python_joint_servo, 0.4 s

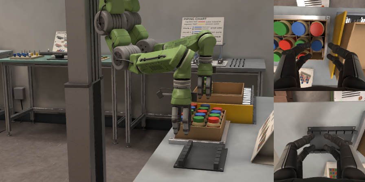R joints 41 -14 40 75 136 125 11, 363 -441 62, 0 0 -100, 9 100 0, 24, tips 19 -20 146, 18 20 146, -18 20 146, -18 -20 147. L joints -20 -11 37 80 131 134 55, 436 62 88, 0 -1 -100, 10 99 -1, 45, tips 19 30 146, 18 -31 146, -18 -31 146, -18 31 146. Torso joints 847. Base. Camera 454 -1881 474, -17 97 -19, 99 17 -1
right.servo_j([0.710, -0.248, 0.694, 1.314, 2.375, 2.182, 0.186])
right.gripper.move(0.024)
right.move_thumb(0.019, -0.020, 0.146)
right.move_index(0.018, 0.020, 0.146)
right.move_middle(-0.018, 0.020, 0.146)
right.move_ring(-0.018, -0.020, 0.147)
left.servo_j([-0.356, -0.184, 0.640, 1.390, 2.283, 2.340, 0.958])
left.gripper.move(0.045)
left.move_thumb(0.019, 0.030, 0.146)
left.move_index(0.018, -0.031, 0.146)
left.move_middle(-0.018, -0.031, 0.146)
left.move_ring(-0.018, 0.031, 0.146)
torso.move(0.847)
base.move(0.000, 0.000, 0.000)

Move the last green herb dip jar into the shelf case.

right.servo_j([0.710, -0.248, 0.693, 1.313, 2.375, 2.181, 0.187])
right.move_ring(-0.018, -0.021, 0.146)
left.servo_j([-0.088, -0.286, 0.738, 1.421, 2.231, 2.401, 0.645])
left.move_thumb(0.019, 0.030, 0.147)
left.move_middle(-0.018, -0.030, 0.147)
left.move_ring(-0.018, 0.030, 0.146)
